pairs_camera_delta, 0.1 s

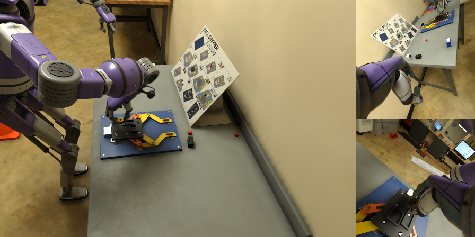R -220 3 901, -9 70 71, -94 17 -28, 17, tips 15 30 124, 23 62 125, 6 62 125, -10 42 56. L -383 -462 1293, -11 71 70, -83 -45 33, 17, tips 17 -25 107, 17 -69 108, 6 -44 74, -10 -40 66. Base. Camera 1575, 10 -71 -70

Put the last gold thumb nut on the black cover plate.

R: position x=-12 y=+22 z=-26 rotation rx=+0.3 ry=-7.6 rz=-7.3 grip=-15 thumb thumb_x=+2 thumb_y=+20 thumb_z=-6 index index_x=-1 index_y=-10 index_z=-3 middle middle_x=+0 middle_y=-9 middle_z=-3 ring ring_x=+0 ring_y=+0 ring_z=+0 | L: grip=+1 thumb thumb_x=+0 thumb_y=+0 thumb_z=+0 index index_x=+0 index_y=+0 index_z=+0 middle middle_x=+0 middle_y=+0 middle_z=+0 ring ring_x=+0 ring_y=+0 ring_z=-1
